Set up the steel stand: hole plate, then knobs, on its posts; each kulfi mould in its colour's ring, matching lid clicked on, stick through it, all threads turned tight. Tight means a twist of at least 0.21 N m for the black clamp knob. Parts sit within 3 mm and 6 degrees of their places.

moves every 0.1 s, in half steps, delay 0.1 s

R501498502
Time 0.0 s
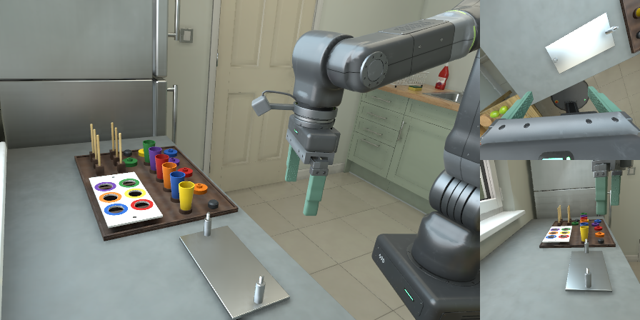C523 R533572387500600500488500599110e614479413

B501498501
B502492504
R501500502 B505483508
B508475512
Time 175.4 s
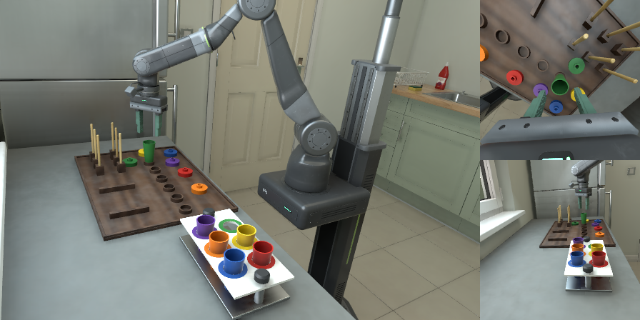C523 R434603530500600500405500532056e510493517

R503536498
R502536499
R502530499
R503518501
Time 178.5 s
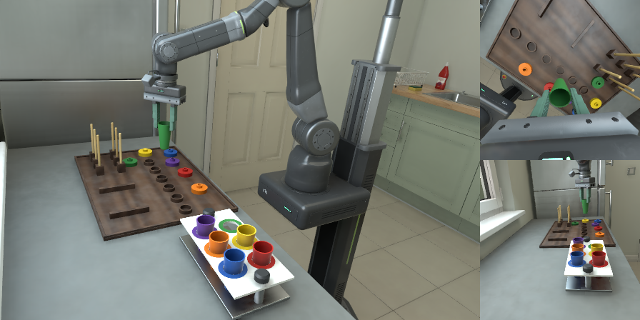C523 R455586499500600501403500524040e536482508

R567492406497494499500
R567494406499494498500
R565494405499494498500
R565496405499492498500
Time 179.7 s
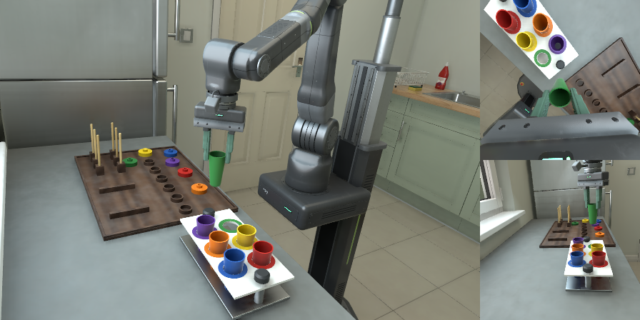C523 R497583438500600500400500509040e554480496

R548514429499496498500
R536520448500496500500
R519522470
R509518488
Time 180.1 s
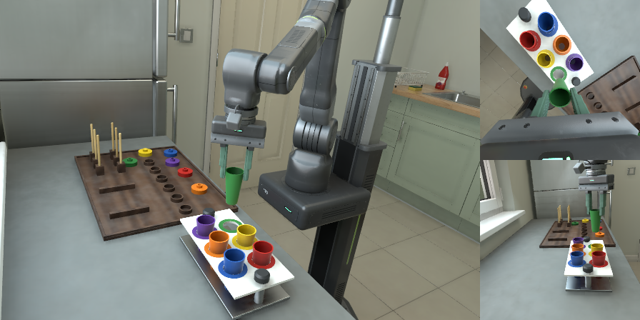C523 R506587425500600501400500506040e554481489

R503512498
R501504502
hold
hold
hold
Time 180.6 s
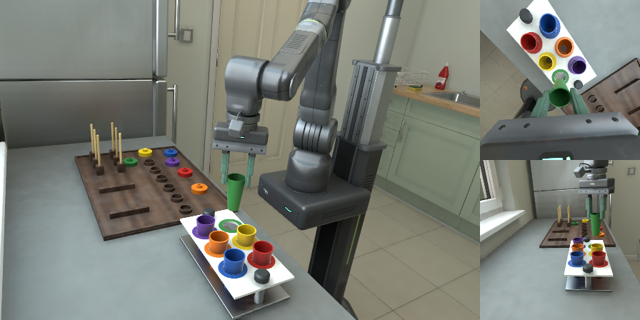C523 R506588425500600500400500506040e554482488

hold
R498498504
hold
R498500504
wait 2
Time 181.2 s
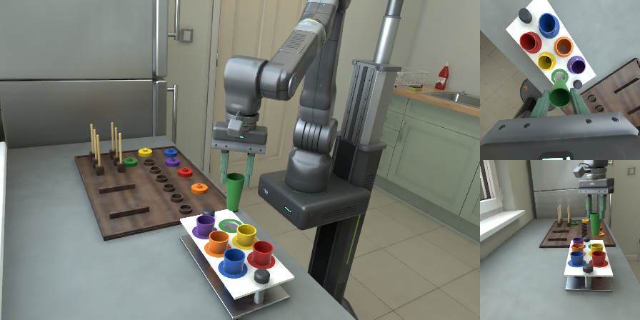C523 R505588425500600500400500506040e554482488

R501498502
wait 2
R501510502
R501524502
R501546502
R501562502
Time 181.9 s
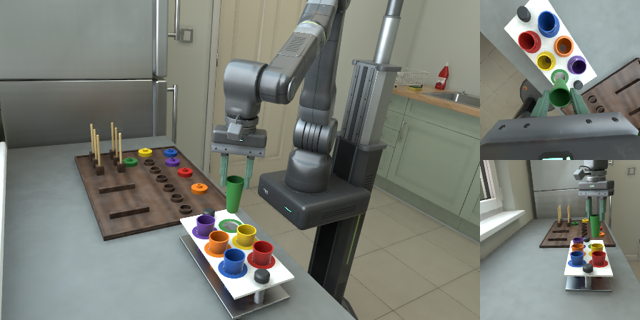C523 R505592425500600500400500506040e552483485

R501570502
R501564502
R502552503
R501540502
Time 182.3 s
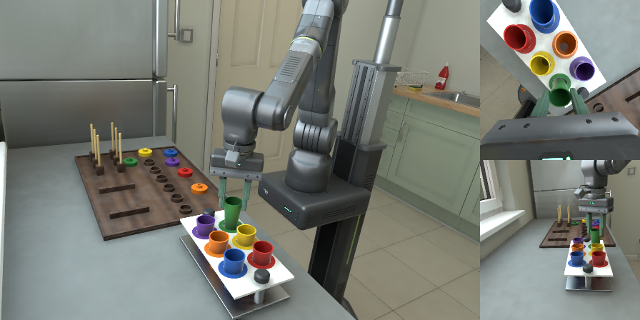C523 R506608425500600501400500506040e549486478

R501528502
R499516503
hold
R501500502500500500516
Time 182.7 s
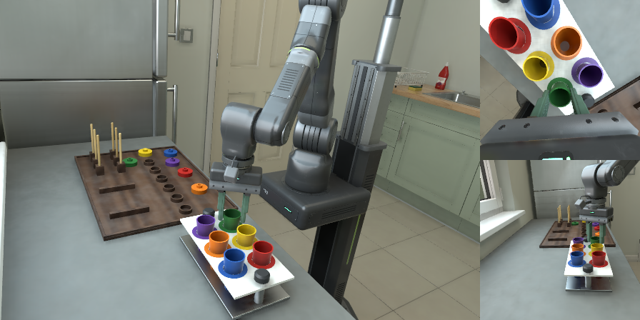C523 R505612426500600500400500506040e548488475

R501500502
hold
hold
hold
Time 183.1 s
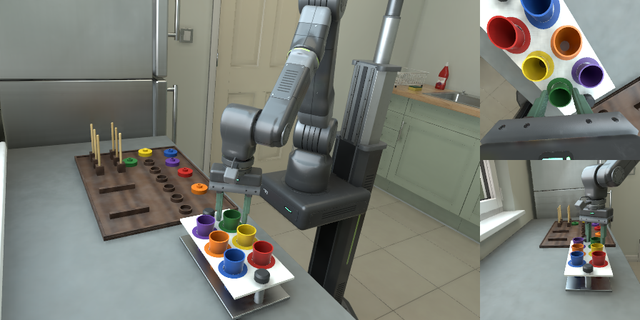C523 R505612425500600500400500506056e547488475

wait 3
R501488502
R500476504
R497456511499502498500
R493440523497508499500
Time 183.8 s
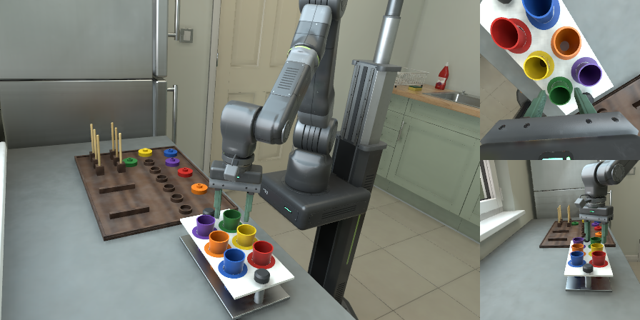C523 R505609426500600500400500506056e549486479

R484438547500516500500
R475446571500524500506
R468466587500530500500
R464486596500534500500
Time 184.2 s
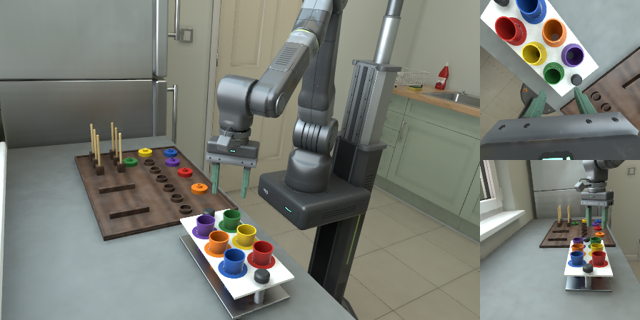C523 R501597437500600499402500520056e552481492

R462504597503534501500
R464514596503534501500
R463522594500534500500
R463528594500534500500
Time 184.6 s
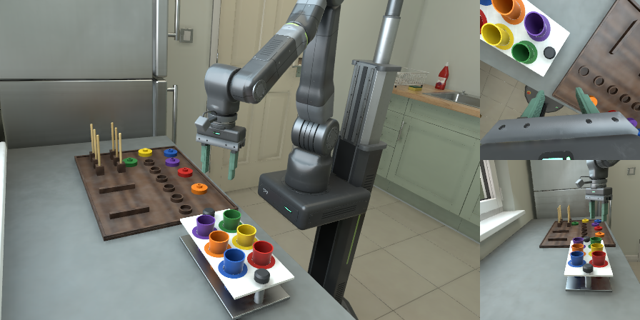C523 R493598458500600500411500545062e550480499

R465532593501532502500
R466534591501532502500
R469538584503530501500
R472540575503526501500
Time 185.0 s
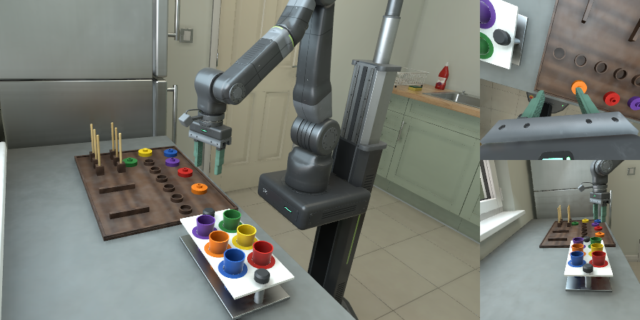C523 R486605478500600499424501565062e544480502

R480542556501520502500
R485538537500512500500
R493530520500506500500
R498520508
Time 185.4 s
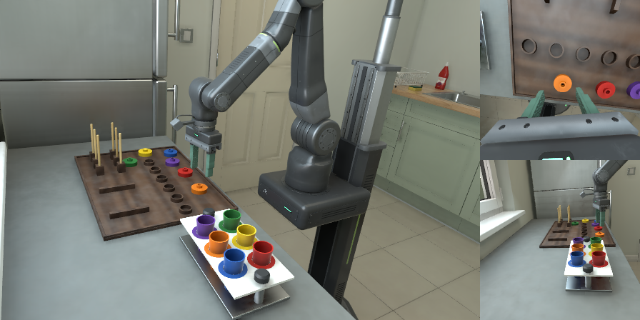C523 R481614488501600499433501574062e537483501

R501510502
R500502500
hold
hold
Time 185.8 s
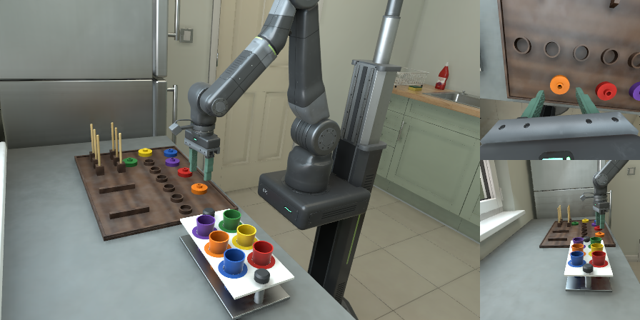C523 R481616489500600500433500575062e535483501

hold
hold
R502500499
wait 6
R502508499
R502518499
R503534501
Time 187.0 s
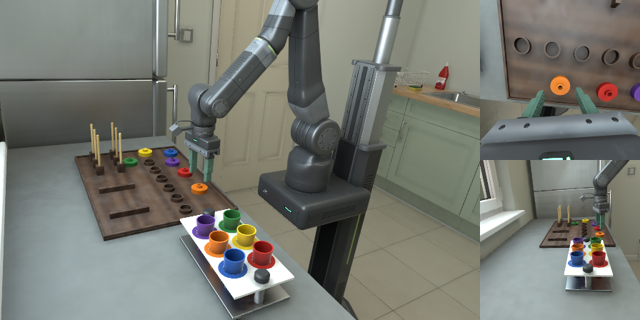C523 R481618488500600500433500575062e534484500

R501544502
R501542502
R500532500
R503522501
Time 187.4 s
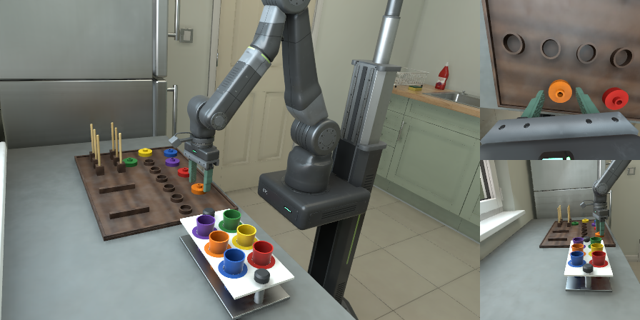C523 R481626489500600500433500575062e527487496

R503512501
hold
R500500500
R500500500500502500460
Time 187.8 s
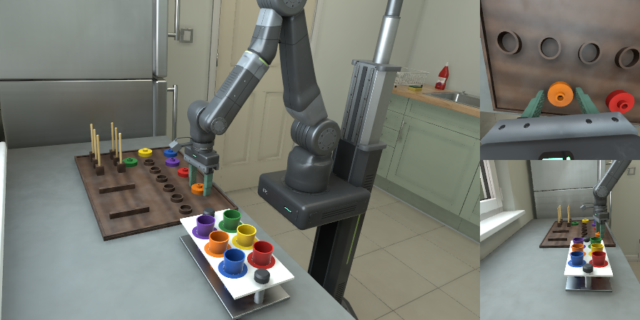C523 R481628489500600500433500575062e525488495

R500500500500502500460
R501498502500500500460
R503498501
R503500501500500500460
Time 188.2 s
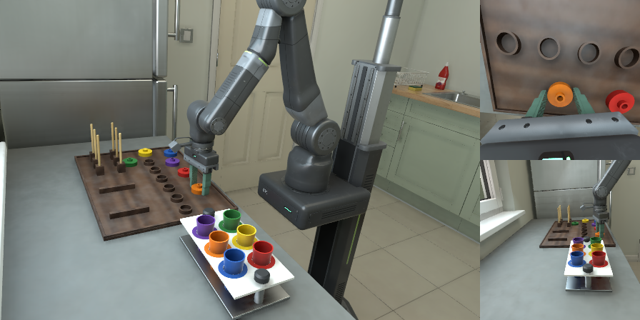C523 R481628489500600500434500575047e525488495

R502500499500500500490
R500500500500500500490
R500500500501500502490
hold
R501500502500500500500
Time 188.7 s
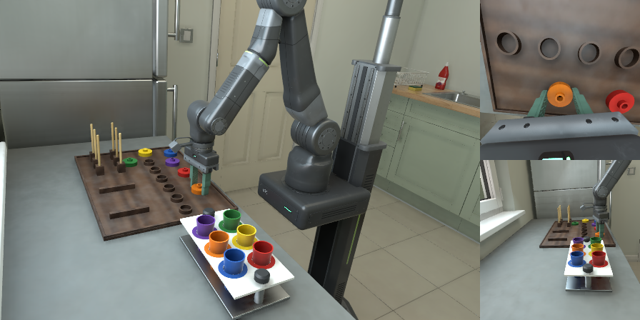C523 R481628488500600500434500575047e525488494

hold
hold
hold
R503488501
R502472499
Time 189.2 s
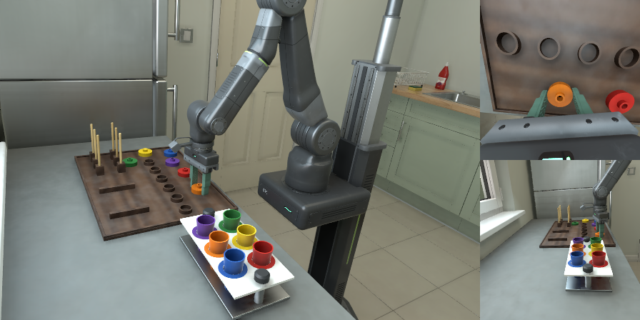C523 R481628489500600500434500575047e526488495

R505450492500498500500
R505434481500496500500
R512428453500492500500
R517432427500488500500
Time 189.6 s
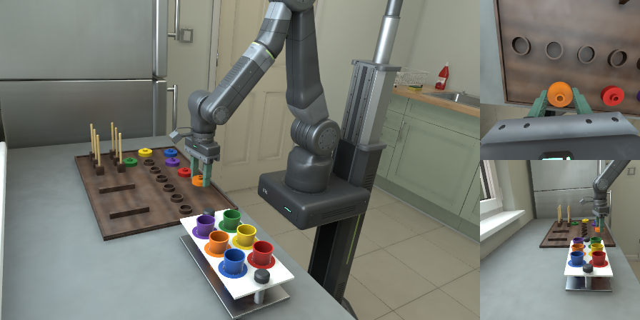C523 R482617485500600500432500574047e537483499

R520444409500484500500
R523456402499482498500
R523464398499482498500
R523468395499482498500
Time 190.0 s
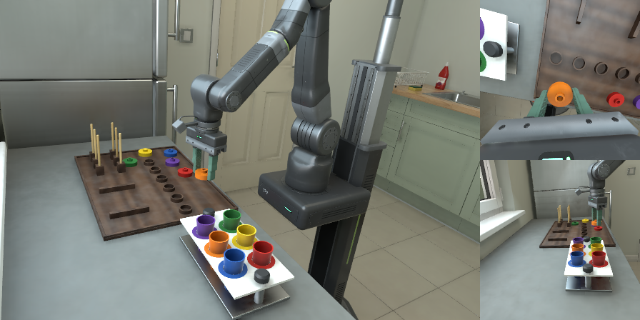C523 R486605466500600500424500565047e545481496

R523472395500482500500
R523474395498480501500
R523474395497480499500
R522474396499482498500
